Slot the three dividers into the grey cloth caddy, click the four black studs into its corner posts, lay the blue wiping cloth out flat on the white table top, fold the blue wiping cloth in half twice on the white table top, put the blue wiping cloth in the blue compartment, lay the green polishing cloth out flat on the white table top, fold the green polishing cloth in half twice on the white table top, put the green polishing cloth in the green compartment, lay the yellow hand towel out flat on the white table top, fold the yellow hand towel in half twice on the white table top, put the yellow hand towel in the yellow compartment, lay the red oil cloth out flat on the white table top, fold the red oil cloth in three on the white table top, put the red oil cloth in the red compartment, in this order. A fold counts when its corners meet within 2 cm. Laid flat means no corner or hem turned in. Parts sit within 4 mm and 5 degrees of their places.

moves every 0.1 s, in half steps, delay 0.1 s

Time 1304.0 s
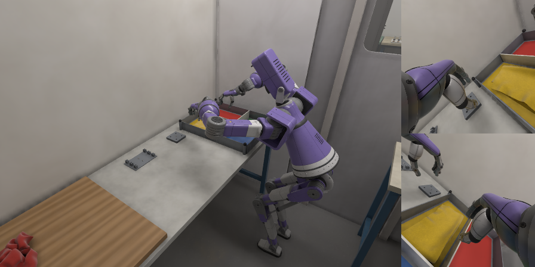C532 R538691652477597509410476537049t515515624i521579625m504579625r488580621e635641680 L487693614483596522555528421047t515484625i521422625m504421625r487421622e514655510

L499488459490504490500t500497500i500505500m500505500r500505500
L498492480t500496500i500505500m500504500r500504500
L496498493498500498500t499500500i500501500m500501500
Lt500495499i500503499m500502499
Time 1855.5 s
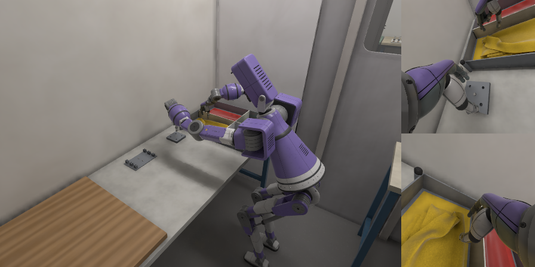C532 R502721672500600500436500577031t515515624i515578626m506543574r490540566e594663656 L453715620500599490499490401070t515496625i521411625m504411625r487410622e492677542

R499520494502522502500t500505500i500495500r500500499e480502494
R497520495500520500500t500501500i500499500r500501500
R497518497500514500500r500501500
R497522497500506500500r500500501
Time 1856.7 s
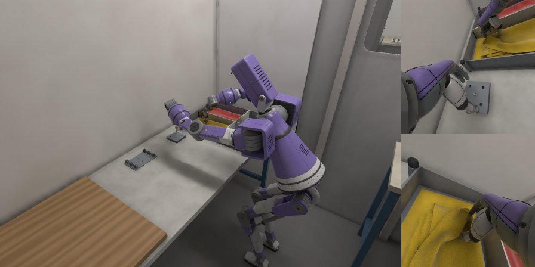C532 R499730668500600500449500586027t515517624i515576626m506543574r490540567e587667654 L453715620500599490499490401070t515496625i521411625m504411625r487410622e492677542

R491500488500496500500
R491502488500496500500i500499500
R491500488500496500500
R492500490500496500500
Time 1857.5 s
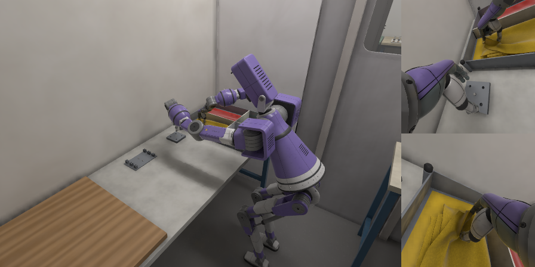C532 R496730664500600500444500583026t515518624i515575626m506543574r490540567e584668653 L453715620500599490499490401070t515496625i521411625m504411625r487410622e492677542

hold
R500494500502500502500
R500486500e502486502
R502476502503500503500
R502470502505500503500i500499500
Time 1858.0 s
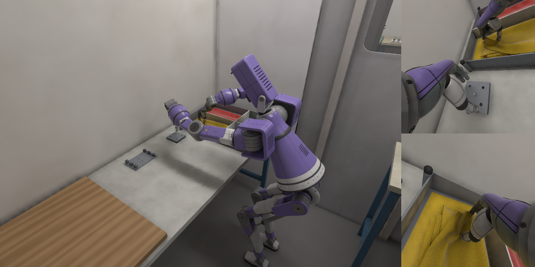C532 R496728664499600502444498583026t515518624i515575626m506543574r490540567e585666653 L454716620500599490499490401070t515496625i521411625m504411625r487410622e491678542

R500468498505502503500t500501500
R494472491504504501500t500502500i500499500
R486482483502508502500t500504499i500495499r500500499
R478492474500510502500t500502500i500498500
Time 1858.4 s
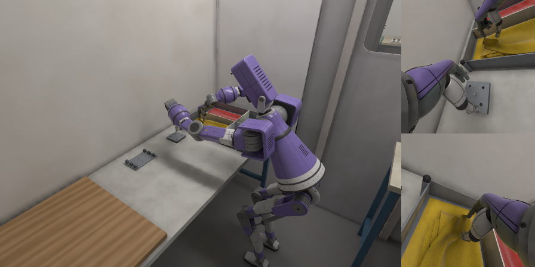C532 R495722663497600505446494584025t515519624i515575626m506543574r490540567e585663653 L453715620500599490499490401070t515496625i521411625m504411625r487410622e491678541

R479500472500512500500t500503500i500496500
R484506475500512498500t500499500i500501500
R488514484t500499500i500501500
R494520493498502498500
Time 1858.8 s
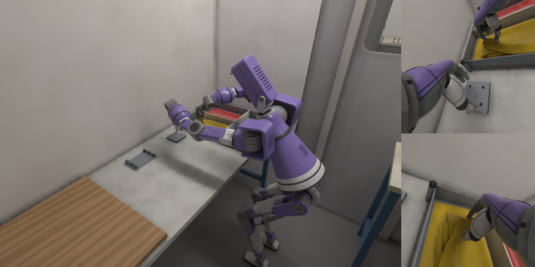C532 R491722657497600505453494588021t515521624i515572625m506543574r490540566e578664650 L453715620500599490499490401070t515496625i521411625m504411625r487410622e491678542

R500524498e495504497
R500524498498500498500
R500520500498500498500
R500514500498500498500
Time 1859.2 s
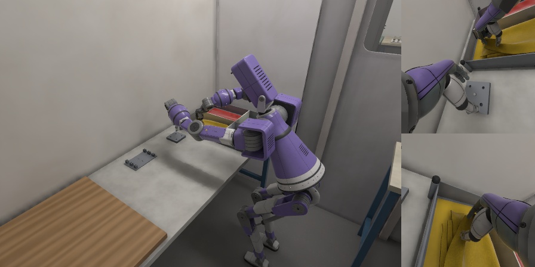C532 R491727657499600503454496589022t515521624i515573625m506543574r490540566e577665649 L453715620500599490499490401070t515496625i521411625m504411625r487410622e491677542

R500506500
hold
hold
R500504502
R500508502498502500500i500499500
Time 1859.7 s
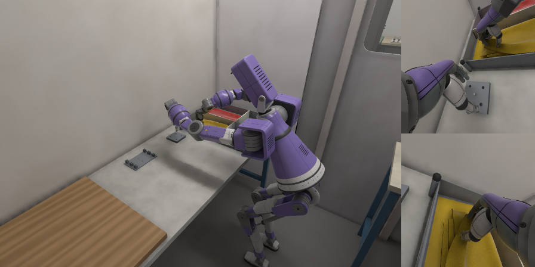C532 R491728657499600503454497589022t515521624i515573625m506543574r490540566e576666648 L453715620500599490499490401070t515496625i521411625m504411625r487410622e491677542

R501510504
R501512504498502498500
R503514503t500505499i500496499
R500514502498500498500t500501500i499500500
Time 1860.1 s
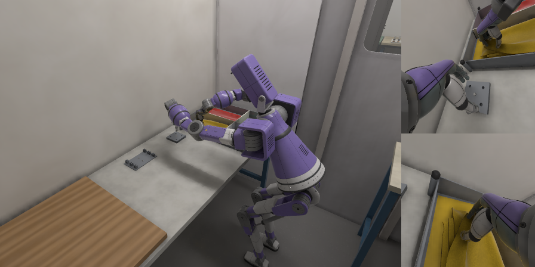C532 R491730658499600501455499589022t515520624i515572625m506543574r490540566e576667648 L453715620500599490499490401070t515496625i521411625m504411625r487410622e491677542

R500510500498496498500i500501500
R497504497498490500500t500498501
R495502495500484500500t500499500
R494502493500482500500t500499500
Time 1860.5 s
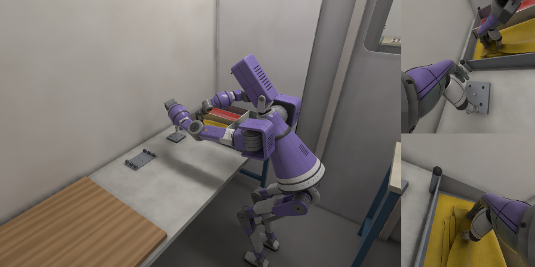C532 R491732657500600500452500588020t515522624i515572625m506543574r490540566e577669649 L453715620500599490499490401070t515496625i521411625m504411625r487410622e491677542

R494500491500482500500i499499500
R494500491500482500500t501500500i500499500
R494500493500482500500t501504500i501496500
R492502493500484500500t501510499i501491499m500500497r500500497
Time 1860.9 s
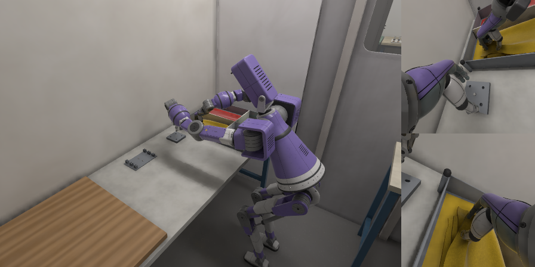C532 R490732656500600500440500580021t515522624i515572625m506543574r490540566e578669649 L453715620500599490499490401070t515496625i521411625m504411625r487410622e491677542

R493500495500486500500t501512498i501488498
R495500495500490500500t501509498i501492498m500500497r500500497e504494501
Rt500504499i500496499m500500497r500500497
R500500500500498500500t500499501i500501501m500500497
